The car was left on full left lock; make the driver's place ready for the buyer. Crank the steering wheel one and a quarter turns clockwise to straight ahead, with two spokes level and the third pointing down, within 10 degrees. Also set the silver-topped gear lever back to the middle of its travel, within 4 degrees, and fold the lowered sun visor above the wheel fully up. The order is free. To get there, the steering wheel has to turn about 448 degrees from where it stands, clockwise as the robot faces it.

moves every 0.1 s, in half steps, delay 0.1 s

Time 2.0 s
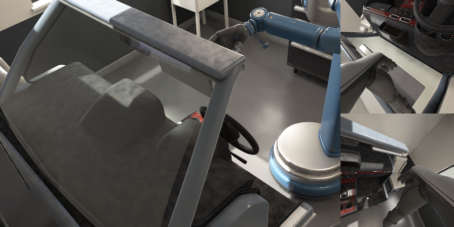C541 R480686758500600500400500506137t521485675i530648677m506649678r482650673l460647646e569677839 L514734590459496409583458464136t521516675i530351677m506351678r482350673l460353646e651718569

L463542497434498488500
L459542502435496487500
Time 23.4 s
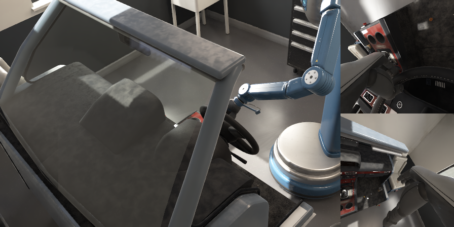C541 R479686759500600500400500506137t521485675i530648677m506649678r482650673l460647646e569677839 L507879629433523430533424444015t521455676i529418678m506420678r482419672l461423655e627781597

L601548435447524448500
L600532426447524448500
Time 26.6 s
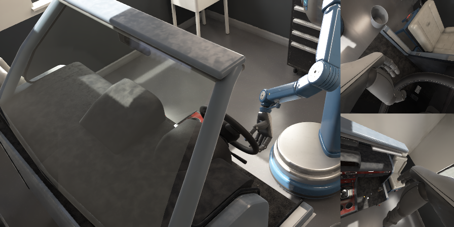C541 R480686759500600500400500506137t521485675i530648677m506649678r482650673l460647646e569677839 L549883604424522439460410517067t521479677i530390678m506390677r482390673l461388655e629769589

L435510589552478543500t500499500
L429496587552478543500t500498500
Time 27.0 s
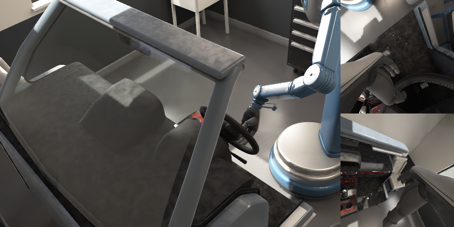C541 R480686758500600500400500506137t521485675i530648677m506649678r482650673l460647646e569677839 L535886622429521433491403478069t521479677i530389678m506389677r482388673l461386655e627775593

L422456567550478544500
L423446559550478544500
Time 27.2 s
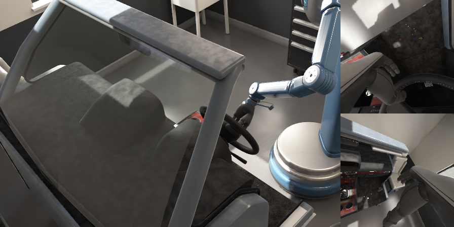C541 R480686759500600500400500506137t521485675i530648677m506649678r482650673l460647646e569677840 L528884629432523431509408461068t521478677i530389678m506389677r482388673l461386655e627778595

L426434551551478547500
L432424541549478546500
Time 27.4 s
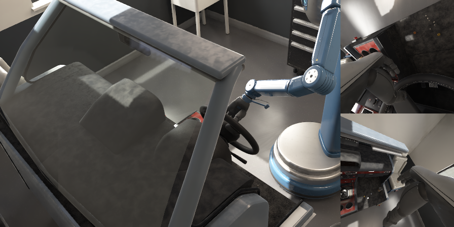C541 R480686759500600500400500506137t521485675i530648677m506649678r482650673l460647646e569677839 L519879636434525429527419447068t521478677i530389678m506389677r482388673l461386655e627779596

L435412531548478548500e508506501
L439406520548478548500
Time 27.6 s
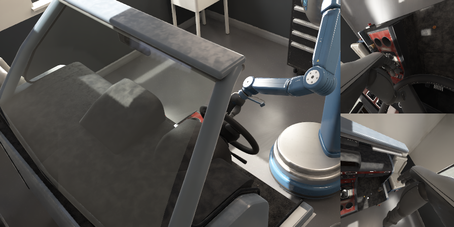C541 R480686758500600500400500506137t521485675i530648677m506649678r482650673l460647646e569677839 L512872640437528428544436437068t521478677i530389678m506389677r482388673l461386655e628781597

L445402510547478547500
L455406500544480544500
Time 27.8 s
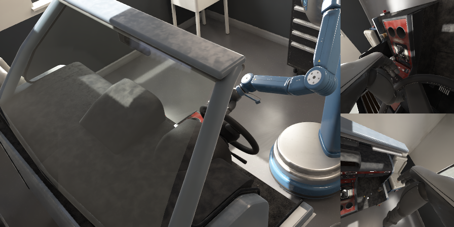C541 R480686758500600500400500506137t521485675i530648677m506649678r482650673l460647646e569677839 L506863642439531427559456432068t521478677i530389678m506389677r482388673l461386655e630781596

L468422495532484535500
L481444493521488525500
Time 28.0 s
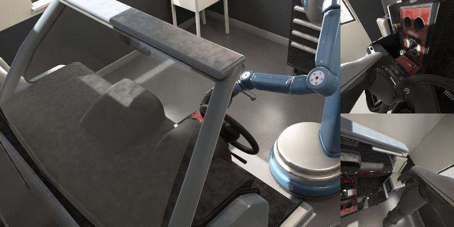C541 R480686759500600500400500506137t521485675i530648677m506649678r482650673l460647646e569677839 L501853643440534428569477432068t521478677i530389678m506389677r482388673l461386655e632782596

L493470495510494514500
hold
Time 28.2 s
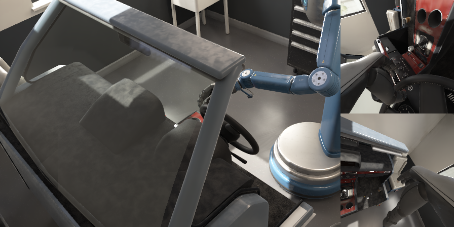C541 R480686759500600500400500506137t521485675i530648677m506649678r482650673l460647646e569677839 L499848642440535428573488433068t521478677i530389678m506389677r482388673l461386655e633782596

hold
hold
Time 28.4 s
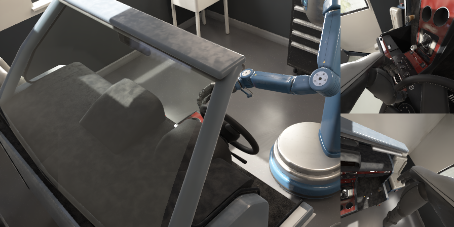C541 R480686758500600500400500506137t521485675i530648677m506649678r482650673l460647646e569677839 L498846642440535428575493434068t521478677i530389678m506389677r482388673l461386655e634782595

L495502492t500498500i500501500m500501500r500502500l500501500
L487506483t500495500i500505500m500504500r500505500l500504500
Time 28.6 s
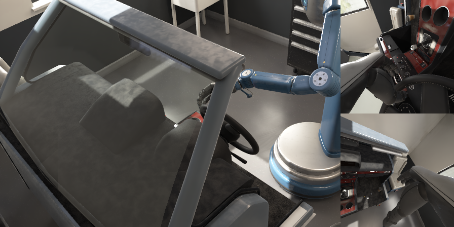C541 R480686758500600500400500506137t521485675i530648677m506649678r482650673l460647646e569677839 L498846642440535428575493434068t521478677i530389678m506389677r482388673l461386655e634783596

L482510474t500491500i500508500m500508500r500509500l500508500
L480510473t500489500i500510500m500510500r500510500l500510500
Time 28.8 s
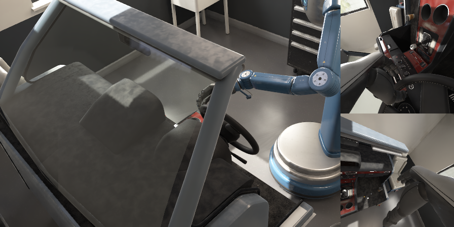C541 R480686759500600500400500506137t521485675i530648677m506649678r482650673l460647646e569677839 L496847640440534428575492434065t521476677i530391678m506390677r482390673l461387655e634783596

L481510476t500489500i500511500m500511500r500511500l500511500
L485508482t500490500i500511500m500511500r500511500l500510500
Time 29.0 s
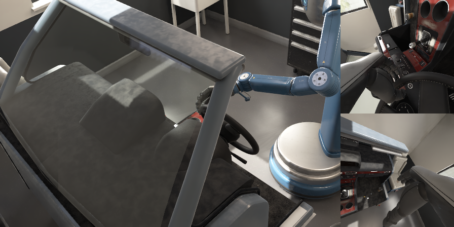C541 R480686759500600500400500506137t521485675i530648677m506649678r482650673l460647646e569677839 L495848638440534428575492434056t521472677i530395678m506394677r482395673l461392655e633783596

L493504489t500490500i500511500m500511500r500511500l500511500
L498500495500502500500t500490500i500511500m500511500r500511500l500511500
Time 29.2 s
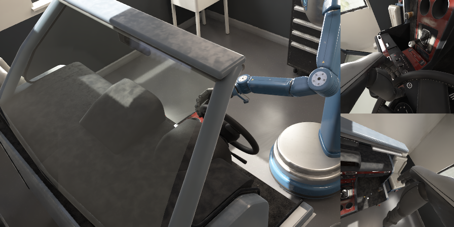C541 R480686758500600500400500506137t521485675i530648677m506649678r482650673l460647646e569677839 L492850635440534428575492434039t521464677i530404678m506403677r482404673l461400655e633783596

Lt500490500i500511500m500511500r500511500l500511500
Lt500498499i500499500m500498500r500503500l500503500
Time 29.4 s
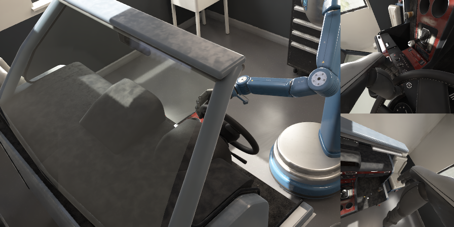C541 R480686758500600500400500506137t521485675i530648677m506649678r482650673l460647646e569677840 L491850634440534428575492434029t521459677i530409678m506408678r482409673l461405655e633783596

Lt501488496i499503498m500498499
Lt503475490i499509495m500502497r500498499
